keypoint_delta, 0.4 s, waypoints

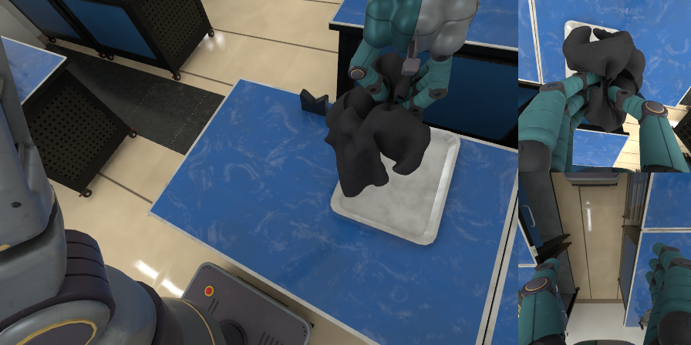R 213 519 -388, 0 100 0, 49 0 87, 202, tips 0 -119 232, 37 116 235, 0 116 235, -37 116 235. L 175 488 407, -1 100 0, -96 -1 29, 13, tips 0 20 229, 37 -18 232, 0 -22 233, -37 -24 234. Camera 867, -19 87 45, 98 22 0

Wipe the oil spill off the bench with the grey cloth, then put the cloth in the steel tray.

R500500500 L551519491515500498489500502t500485494i500505498m500509497r500511496
